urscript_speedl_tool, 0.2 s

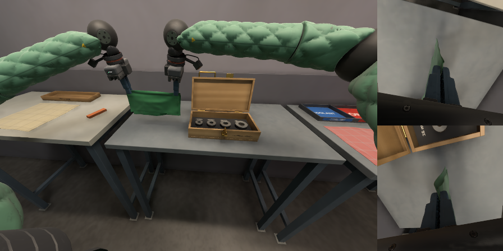R -55 196 547, -8 98 18, -9 17 -98, 3. L -273 196 567, 11 98 16, 8 -17 98, 3. Head 16 34. Camera 380, 0 57 82, 100 0 0

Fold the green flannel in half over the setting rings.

speedl(in_tool([0.000, 0.000, 0.000, 0.00, 0.00, 0.00]), a=5) # right
rq_move(248) # right
speedl(in_tool([0.000, 0.000, 0.000, 0.00, 0.00, 0.00]), a=5) # left
rq_move(246) # left
set_head([0.00, 0.00])
